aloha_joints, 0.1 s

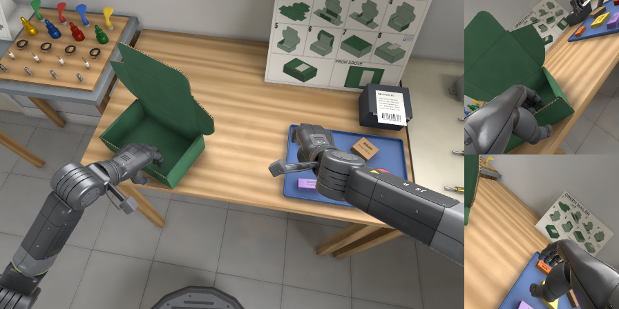R joints 125 55 -143 109 42 -33 84, 545 -293 913, 17 4 -98, 98 4 18, 52, tips 15 13 124, 21 80 126, 4 80 126, -12 80 122, -28 83 109. L joints 30 20 -29 110 26 -76 10, 508 82 850, 15 -8 -99, -86 48 -17, 36, tips 16 -21 125, 21 -72 125, 4 -72 125, -12 -73 121, -28 -75 109. Torso joints 270. Base. Camera 213 -151 1528, 46 3 -89, 4 -100 -1
[0.532, 0.344, -0.509, 1.927, 0.460, -1.321, 0.169, 0.37, 0.016, -0.021, 0.125, 0.021, -0.072, 0.125, 0.004, -0.072, 0.125, -0.012, -0.073, 0.121, -0.028, -0.075, 0.109, 2.173, 0.964, -2.501, 1.907, 0.731, -0.580, 1.463, 0.54, 0.015, 0.013, 0.124, 0.021, 0.080, 0.126, 0.004, 0.080, 0.126, -0.012, 0.080, 0.122, -0.028, 0.083, 0.109, 0.270, 0.000, 0.000, 0.000]

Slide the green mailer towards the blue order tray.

[0.529, 0.344, -0.510, 1.925, 0.459, -1.316, 0.168, 0.37, 0.015, -0.021, 0.125, 0.021, -0.071, 0.125, 0.004, -0.073, 0.126, -0.012, -0.073, 0.121, -0.028, -0.075, 0.109, 2.151, 0.983, -2.456, 1.820, 0.943, -0.660, 1.315, 0.55, 0.015, 0.014, 0.124, 0.021, 0.081, 0.126, 0.004, 0.080, 0.125, -0.012, 0.080, 0.122, -0.028, 0.082, 0.109, 0.271, 0.000, 0.000, 0.000]
